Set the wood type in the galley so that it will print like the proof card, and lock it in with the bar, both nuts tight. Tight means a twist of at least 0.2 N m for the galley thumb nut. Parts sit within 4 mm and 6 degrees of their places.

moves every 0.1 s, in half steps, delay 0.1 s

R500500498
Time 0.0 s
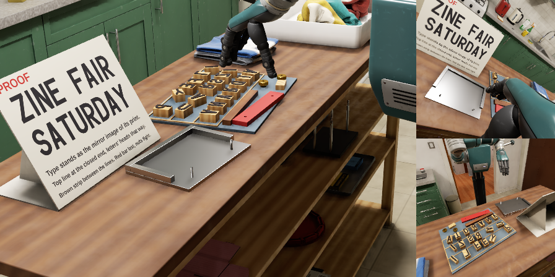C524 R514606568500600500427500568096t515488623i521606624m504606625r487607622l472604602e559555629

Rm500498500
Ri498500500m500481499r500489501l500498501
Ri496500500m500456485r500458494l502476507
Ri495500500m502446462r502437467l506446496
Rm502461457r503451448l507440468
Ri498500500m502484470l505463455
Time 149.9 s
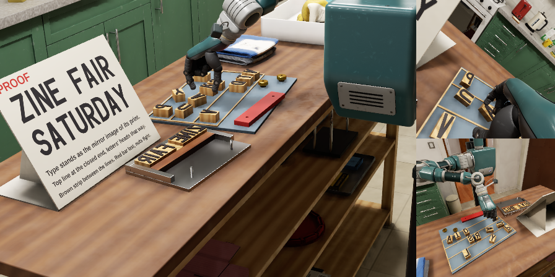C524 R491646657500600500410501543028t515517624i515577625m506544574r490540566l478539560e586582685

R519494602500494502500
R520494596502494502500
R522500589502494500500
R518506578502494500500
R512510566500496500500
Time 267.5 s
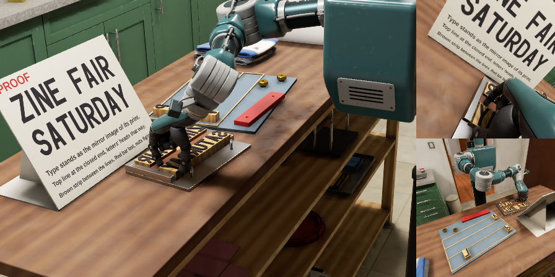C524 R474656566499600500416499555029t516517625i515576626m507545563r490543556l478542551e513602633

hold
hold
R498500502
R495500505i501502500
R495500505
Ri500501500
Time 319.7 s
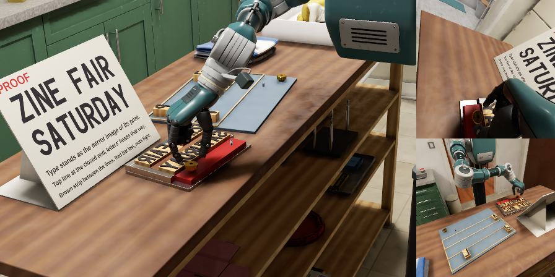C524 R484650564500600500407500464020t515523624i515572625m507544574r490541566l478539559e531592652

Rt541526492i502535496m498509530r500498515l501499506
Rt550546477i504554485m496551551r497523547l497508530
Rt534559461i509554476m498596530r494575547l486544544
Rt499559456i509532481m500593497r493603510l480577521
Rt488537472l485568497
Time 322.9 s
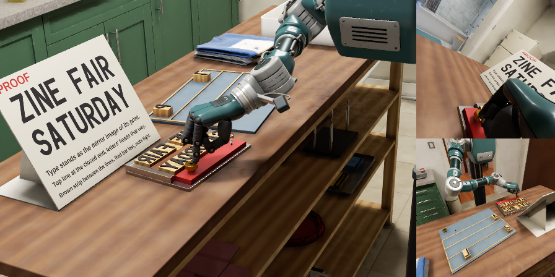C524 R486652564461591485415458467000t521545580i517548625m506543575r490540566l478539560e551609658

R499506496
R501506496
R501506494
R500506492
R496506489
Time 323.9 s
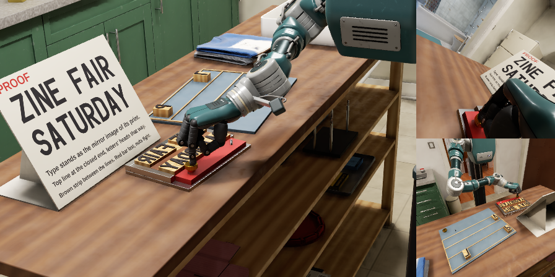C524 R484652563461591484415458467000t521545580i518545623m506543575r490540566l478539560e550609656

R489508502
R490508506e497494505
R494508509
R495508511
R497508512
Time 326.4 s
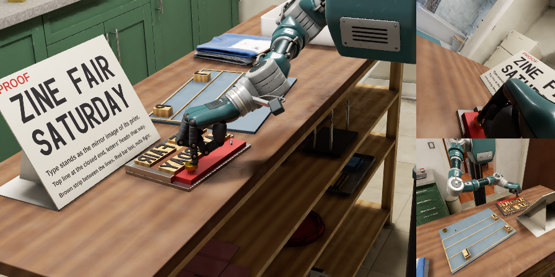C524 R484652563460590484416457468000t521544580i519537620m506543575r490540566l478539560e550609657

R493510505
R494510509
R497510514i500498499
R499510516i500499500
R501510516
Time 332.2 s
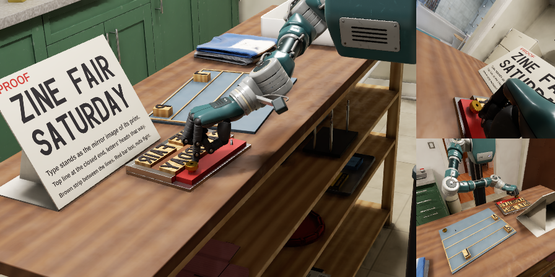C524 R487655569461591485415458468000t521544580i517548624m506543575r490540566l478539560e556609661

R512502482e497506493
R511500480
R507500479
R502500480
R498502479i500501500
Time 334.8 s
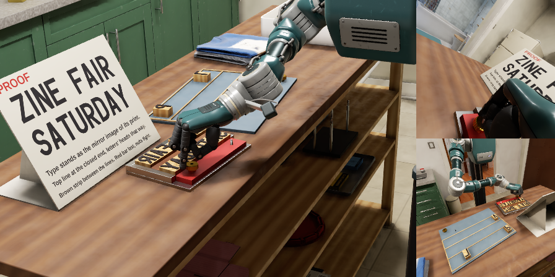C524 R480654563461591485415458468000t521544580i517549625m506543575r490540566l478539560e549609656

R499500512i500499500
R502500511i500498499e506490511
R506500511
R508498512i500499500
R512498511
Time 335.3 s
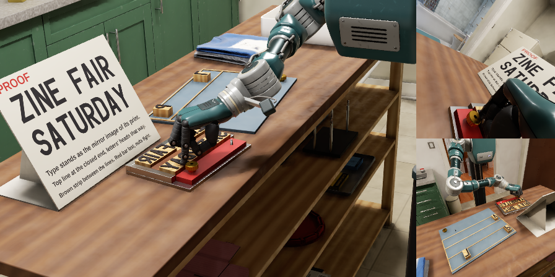C524 R481654567461591485415458468000t521544580i517547624m506543575r490540566l478539560e551607659

R513500507i500501500
R514502503
R514502501
R516500499i500502501
R517500498
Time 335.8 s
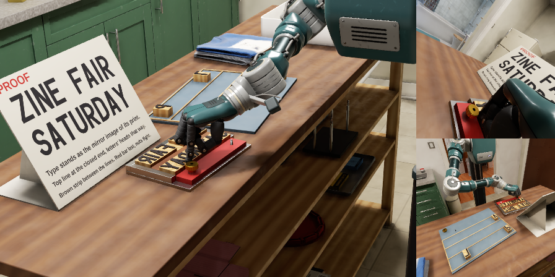C524 R484654569461591485415458468000t521544580i517547624m506543575r490540566l478539560e554608661

R517504496
R515506495i500499500
R513504495
Ri500497499
hold
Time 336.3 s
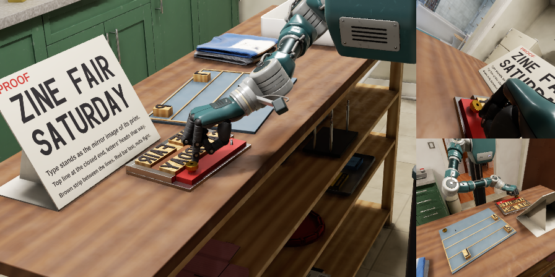C524 R487655569461591485415458468000t521544580i517549625m506543575r490540566l478539560e556609661

hold
R503498497i500498499
R504496499
R504490499502496500500i500498499e492482510
R500486500504490499500
R497486497507480495500i500501501
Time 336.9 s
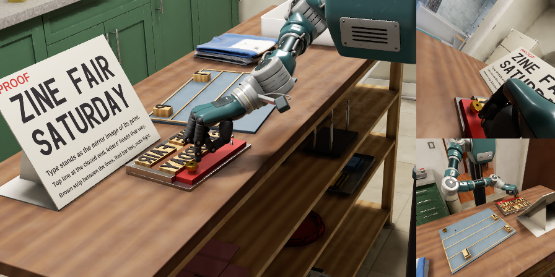C524 R487653569462591484416458464000t521544580i517546624m506543575r490540566l478539560e554606662

R495488495510470492500
R495488495512466490500
R495488493512466490500
R496492491510466492500
R496494489510466492500
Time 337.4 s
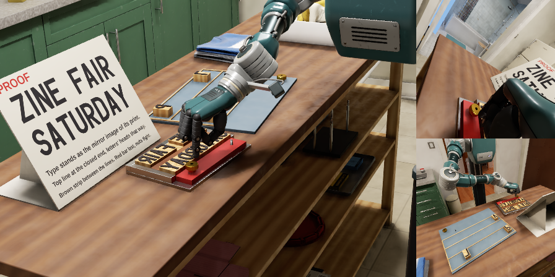C524 R486651568472595484427468439000t521544580i517548624m506543575r490540566l478539560e544589665

R496496491510466490500
R494498490512466490500
R494498490512466490500
R496498491512466492500
R498498491510468492500
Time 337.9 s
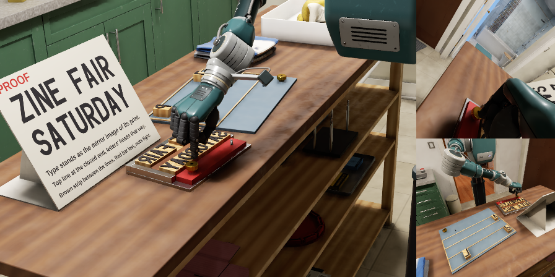C524 R485650566484598487446480418000t521544580i517548624m506543575r490540566l478539560e530567660

R498500491510468490500
R498498491512466490500
R496496491512466490500
R496498489512466492500
R494498489512468492500e463430398
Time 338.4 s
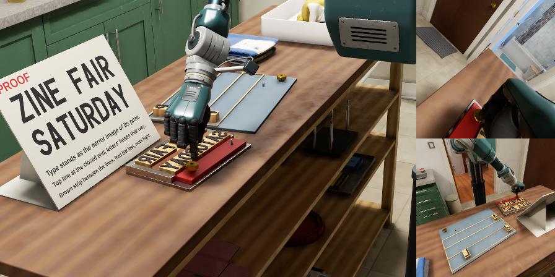C524 R485650565494600493471492405000t521544580i517548624m506543575r490540566l478539560e517543640

R496500489512468490500
R498500491512468490500e477466415
R499502494508478493500
hold
hold
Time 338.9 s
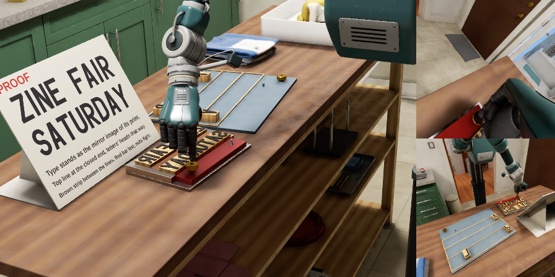C524 R484650564501600500492500400000t521544580i517548624m506543575r490540566l478539560e512535623

hold
hold
Rt500500502i499503501
Rt499498518i498517504
Rt497481538i497538504
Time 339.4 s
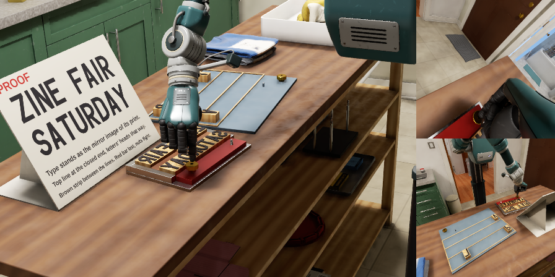C524 R484650564501600500491500400000t521544586i516553626m506543575r490540566l478539560e512535623

Rt496458540i499546500l501500500
Rt496449522i500539495
Rt498464505
Rt499483498
Rt499493499
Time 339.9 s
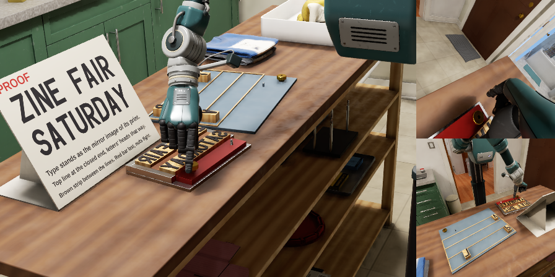C524 R484650564500600500491500400067t516490624i515601625m506543575r490540566l478539560e512535623

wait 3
R502502498t500505501i500496500
R501504496t500510501i500490500
Rt500515501
R500504498t500513500i500495498e500510508
R500504498t500512500i500493499
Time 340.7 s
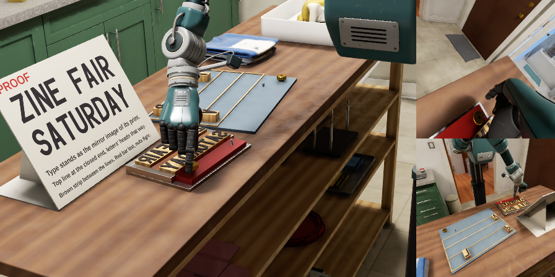C524 R484651563501600500491500400051t515501624i515590626m506543575r490540566l479539560e512536624

R500504500t500513500i500488500
R500504500t500513500i500487500
R500506498t500511500i500488500e500512510
R500508498t500509500i500495500
R500508498t500501500i500496500
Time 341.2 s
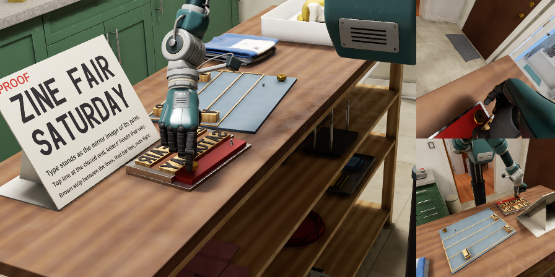C524 R484652563500600500492500400024t515519624i515574625m506543575r490540566l479539560e512539626

R502510498t500502500i500497500
R502510498t500502500i500496500l500500499e500516510
R502508498t501512498i501488498m500500497r500500498l500500498
R500504498t500503500i500497500m500500499r500501500l501500500
Rt499498500i499502500m500500501r500500501
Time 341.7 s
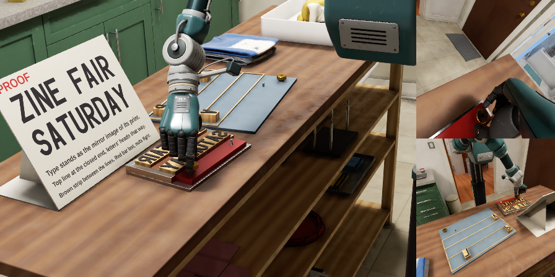C524 R484654564500600500491500400012t516527624i516565625m506543573r490540565l478539559e512541627

Ri499506501r500500501
Rt500501500i500499500
Rt500505500i500496500
hold
Rt500499500i500496500
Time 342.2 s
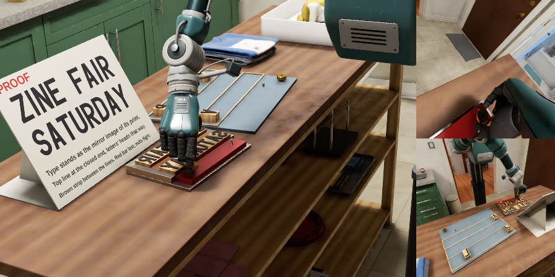C524 R484655563500600500491500400014t515526624i515567625m506543574r490540566l479539560e512541627

Rt500499500i500496500
Ri500496500
Rt501501500i500499500
Rt501512497i501490497m500500498r500500499l500500499
Rt502522494i503480493m500500497r500500497l500500497
Rt503528490i505474489m500500497
Rm500500497r500500497l501500497
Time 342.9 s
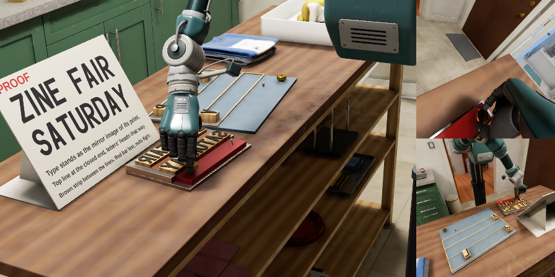C524 R484655563501600500491500400010t515528624i515562625m506543572r490540564l479539558e512541627

Rt503528490i505474489m500500497r500500497l501501497
R502500498500508500500m500500497
R502500498500522500500m500500497r500500497l500500498e506506522
R502500500500532500500m500500497l500500498
R502500500500536500500m500500497r500501497l500500498
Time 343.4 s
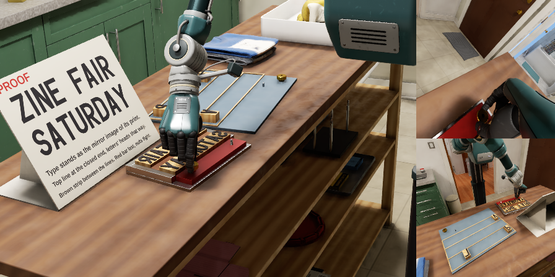C524 R484655563501600500482500402010t514528624i515562625m506544568r490540560l479540554e513542630

R502500500502538500500
R502500498500538500500i505473488m500500497l500501498
R502500500500528500500m500501498r500501499
R504500501500514500500
hold
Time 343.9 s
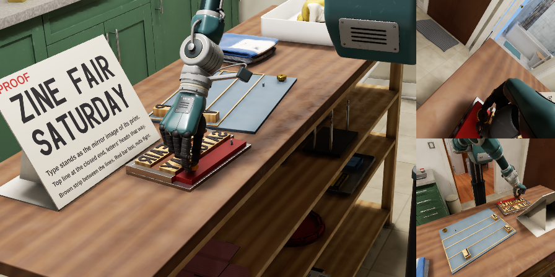C524 R484655564501600499455500410010t513529624i516562625m506544564r490541557l478541551e514543633

Rt506527490i504474488m500501499r499501499l500501500
hold
R502500498500502500500
R502500498500514500500
R502500498500528500500e506518522
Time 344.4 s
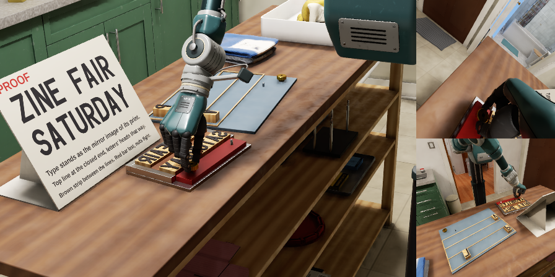C524 R484655564500600499454500411010t514529624i515562625m506545563r490542556l478542551e514543633

R502500498500536500500e509530533
R502500498502536500500e510540537
R502500498502536500500
R502500498500534500500e513548536
R502500498500522500500
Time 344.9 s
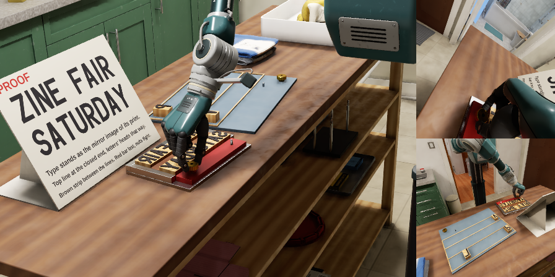C524 R484655564500600500429500429010t515529624i515562625m506545563r490542556l478542551e516553641

hold
hold
R502500498500512500500e509528516
R502500498500522500500e513548525
R502500498500518500500
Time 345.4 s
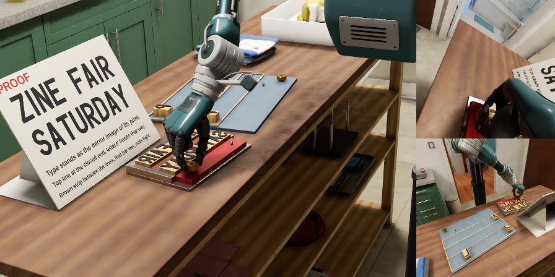C524 R484655564500600499421500438010t515529624i515563625m506545563r490542556l478542551e518559645

R502498498
hold
hold
R502500498500512500500e507526508
R502498498500522500500e512546513
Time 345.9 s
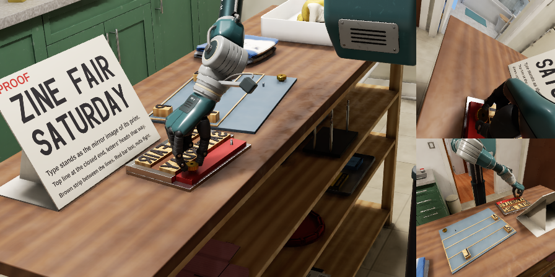C524 R484655564500600500418500443010t515529624i515563625m506545563r490542556l478542551e519562646

R502498498500518500500
hold
hold
R502498498500512502500e507526506
R502498498500522500500e512546509
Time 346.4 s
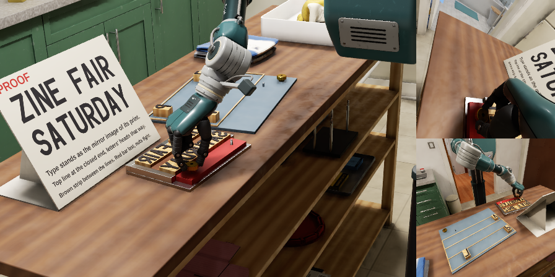C524 R484655564500600500413500452010t515529624i515563625m506545563r490542556l478542551e520568648

R502498498500518500500
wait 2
Rt502520494i504479493
Rt500507498i501493498
Rt500499500i499500500
Ri499501500
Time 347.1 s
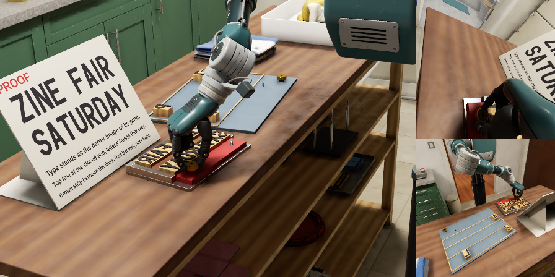C524 R484654564500600499408500461013t515528624i515565626m506545563r490542556l478542551e522573649

Rt500498500i500501500
Rt500498500i500501500
Rt500496500i500503499
hold
Rm500500501r500500501l500500501
Rm500499505r500499502l501498503
R500500498500498500500m500498507r500498506l500499503
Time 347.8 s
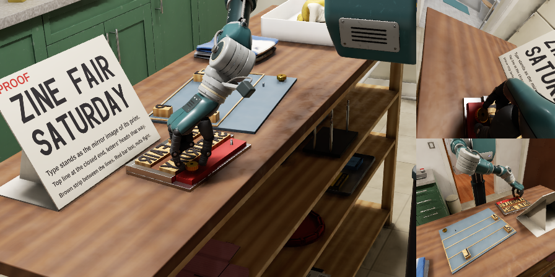C524 R484654564500600499408500461019t515524624i515569625m506545563r490542557l478542552e522573649

R500500498500486500500i500501501m500498508r500500504l501498505e508506510
R500500498500472500500r500500503l500500503e513506515
R500500498500464500500m500500504r500500502l500500503
R500500498500460500500r500500502l500500502e504482509
R501500496502460500500r500500502e504484509
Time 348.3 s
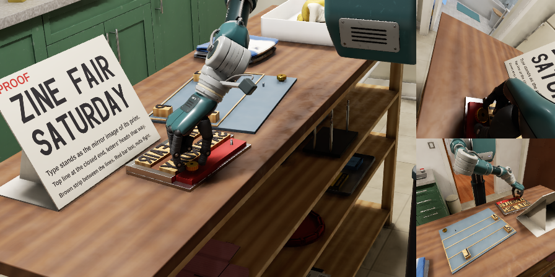C524 R484654564500600500417500444018t515523624i515570626m507543573r490541563l478540557e523572651

R503498497500462500500r500500502e503486507
R501498496500462500500l501500501e499480504
R500502498500462500500e494474499
R501500496500460500500r500499501e488464489
R502500498500460500500l500499501e483456482
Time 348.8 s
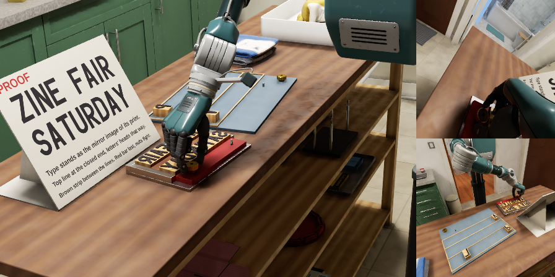C524 R484655564500600500441500419018t515523624i515570626m507543573r490541565l479540559e522567651

R502498498500462500500e480452477
R502500498500462500500e484468480
R498500498500462500500e497504495
R499500496500462500500
R503500497500460500500
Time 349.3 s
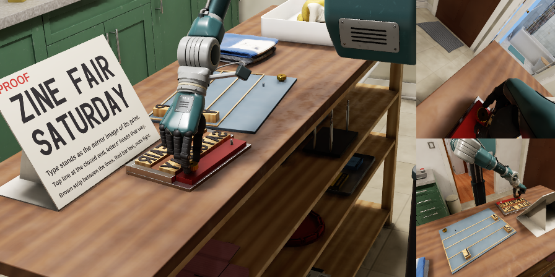C524 R484655564500600500471500404018t515523624i515570626m507543573r490540566l479539560e520563649

R505500497500462500500
R505500497500474500500
hold
hold
Rt500502501i500496500
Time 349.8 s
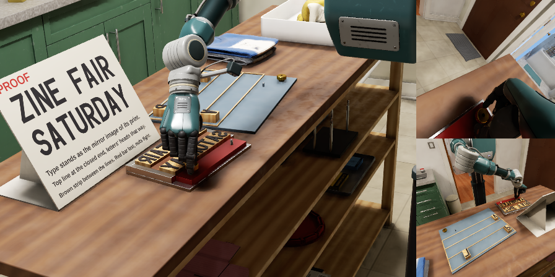C524 R484654564500600500492500400018t515523624i515570626m507543573r490540566l479539560e522570650

Rt500504501i500494500
Rt500505500i500493500
Rt500506500i500493500
Rt500506500i500498500
Rt500506499i501492498
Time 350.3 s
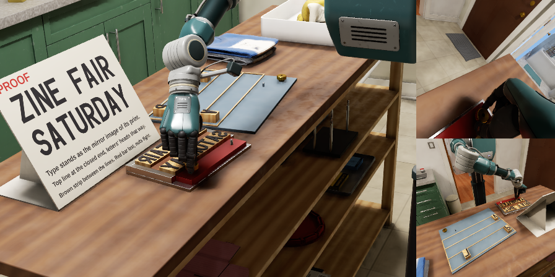C524 R484654564500600500491500400011t515528625i515565626m507543574r490540566l479539560e522570650

R500500498t501516495i503482494m500500498r500501498l500501498
Rt503526490i505472489m500500497r500500497l501500497
R500500498500502500500t503528489i505471487m500500497r500500497l501500497
R500500498500516500500t503529489i505469487m500500497r500500497l501501497e501494504
R502500498500530500500m500500497r500500497l501500497e503488507
R504500499500538500500i503470487m500500497r500500497l500500498e506488510
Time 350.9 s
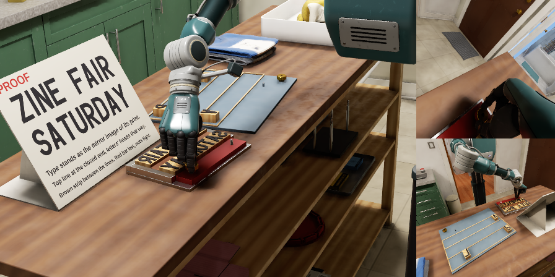C524 R484655564500600500482500402009t514529624i517563626m507543569r490540561l479540555e522569650

R502500498500538500500t506529489m500500497r500501497l500500498e508496510
R502500498500538500500e512514513
R502500498500538500500m500500497r500501497l500501498e519536518
R502500498500540500500
R500498498502540500500
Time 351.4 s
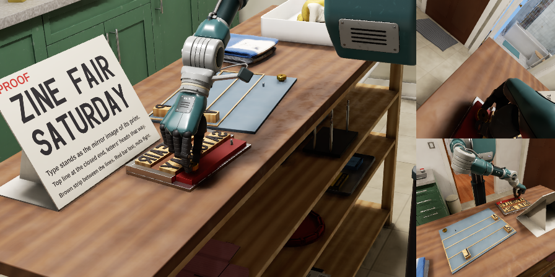C524 R484655564500600499451499413009t515529625i516563626m507543565r490541557l479540552e526574654

R500498498502540500500m500501498r500501499l500501499
R500500498500540500500
R500500498500540500500
R501500496500538500500
R503500497502538500500
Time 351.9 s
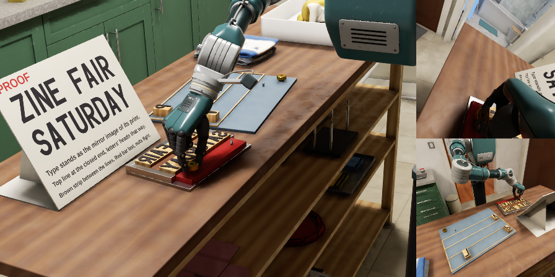C524 R484654564500600499424500435009t515529625i516563626m507544563r490542556l478541551e530586655

R503500497500538500500
R501500496500540500500
R501500496500536500500e501526484
R501500496502524500500
hold
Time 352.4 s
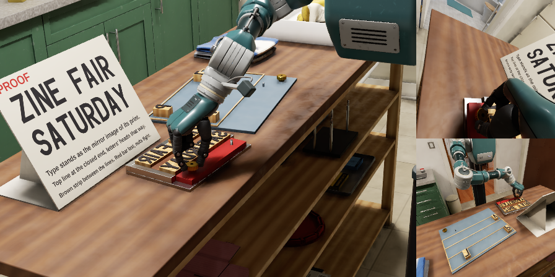C524 R484654564500600499408500460009t515529625i515563626m507544563r490542556l478541551e532594652

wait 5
R501502496
hold
hold
Rt503523492i504477491r500501499
Rt501508498i501492498r500501500
Rt500499500i500501500r500499500
Rt500499500i499501500r500499500
R503500497t500499500i499502500
Rt501499500i500502500
Rt500496499i500506499m500500502r500500502l500499501
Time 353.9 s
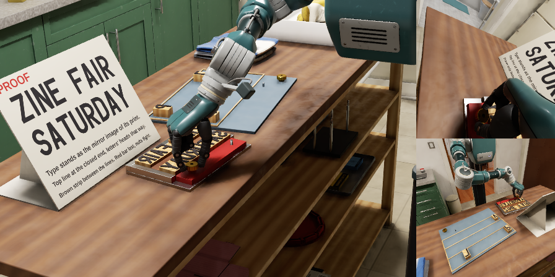C524 R484655563500600500408500461014t515526625i515565626m507544563r490542556l478541551e532594652

Rt500495499m500497504r500499504l501498503
Rt500498500m500498507l500499505
R500500498i500501500m500499507r500499506l500499504
R500500498500498500500i500499500m499501506
R500500498500486500500t500501500i500499500m499501504r500500504l500500502
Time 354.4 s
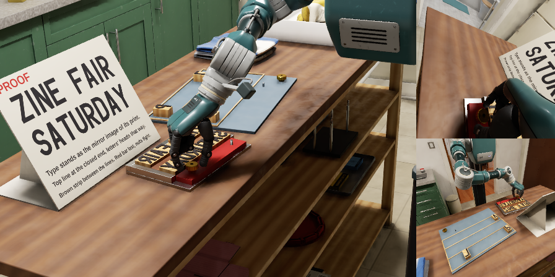C524 R484655563500600500408500461019t515523625i515571625m507542571r490540562l478539556e532594652

R500500498500472500500
R500498498500462500500r500500502l501500502
R500498498500460500500m500501501
R500498498500460500500l500500501
R503500497500462500500l500500501
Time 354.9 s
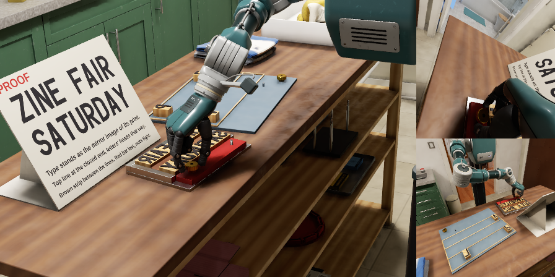C524 R484655564500600500422500438018t515523625i515570625m506543574r490540566l479539559e531587655

R501500496500462500500e481450502
R503502497500462500500
R500500498500460500500
R502498498500462498500
R500498498500462500500
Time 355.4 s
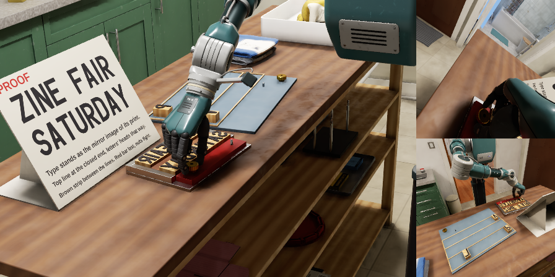C524 R484655564500600500447500415019t515523624i515570625m506543574r490540566l479539559e525574654

R501500496500462500500e485468486
R500500498500462500500e495500493
R503500497500460500500
R505502497500460500500
R502500498500462500500
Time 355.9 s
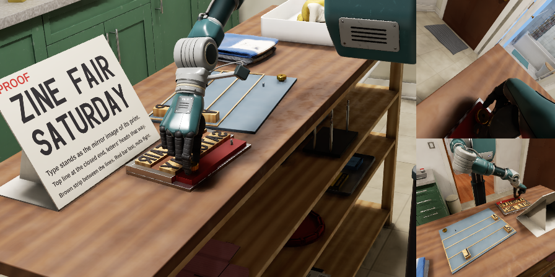C524 R484655564500600500477500403019t515523624i515570625m506543574r490540566l479539559e524573652

R503500497500476500500
R500500498500490500500
R501500496
Rt500503500i500498500
Rt500505500i500495500
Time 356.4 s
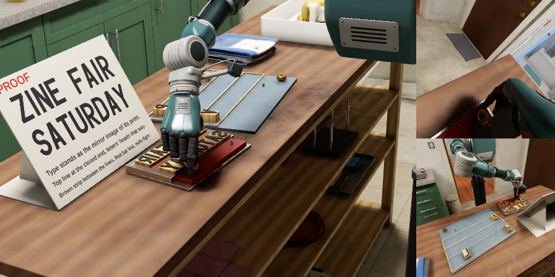C524 R484655563500600500492500400018t515524624i515570625m506543574r490540566l479539559e524576651

Rt500505500
Rt499500500i500495500
Rt500499500i500495500
Ri500495500
R500500498500502500500t500503499i500498499
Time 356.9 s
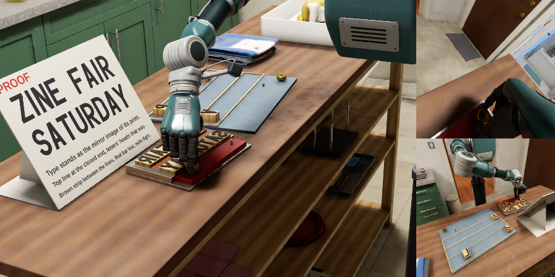C524 R484655563500600500491500400013t515525625i515564626m506544574r490540566l479539559e524576651

R500500500500516500500t501513497i502489497m500500499r500500498l500500499
R500500500500530500500t502523493i504480492m500500497r500500497l500500497
R500500498500536500500t503529490i505473488l501500497
R500500498500538500500t503527490m500500497r500500497e503490507
R500500498502538500500t504527490m500500497r500500497l501501498
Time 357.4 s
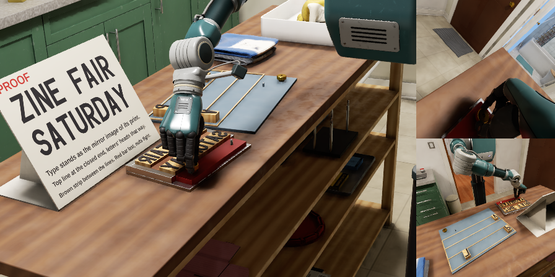C524 R484655563500600500472500404010t515528624i515562625m506544571r491540563l479539557e524572652

R502500498500540500500t504528490m500500497l500500498
R502500498500540500500i505474489m500500497r500500497l500500498
R502500498500540500500m500500497l500500498
R502500498500540500500m500500497r499500497l500501498
R502500498500540500500
